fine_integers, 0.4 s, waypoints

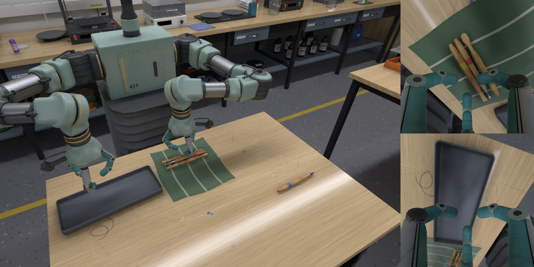R 430 -269 76, 0 1 -100, -97 26 0, 37, tips 0 -27 133, 23 13 133, -23 13 133. L 382 34 29, 0 0 -100, 100 -3 0, 38, tips 0 28 132, 23 -13 133, -23 -14 132. Base. Camera 1013 -231 628, -70 37 -61, 47 88 0
42995,-26892,7585,-19156,24873,82,3748,0,-2718,13260,2318,1339,13262,-2278,1309,13290,38218,3386,2899,22492,21924,73,3798,0,2751,13241,2283,-1336,13266,-2327,-1373,13243,0,0,0

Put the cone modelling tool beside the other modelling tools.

42985,-26914,7585,-19159,24877,66,3752,0,-2711,13260,2303,1314,13282,-2297,1311,13290,40571,5635,5807,22413,22025,69,3775,0,2743,13241,2315,-1302,13207,-2287,-1384,13231,2,8,-2
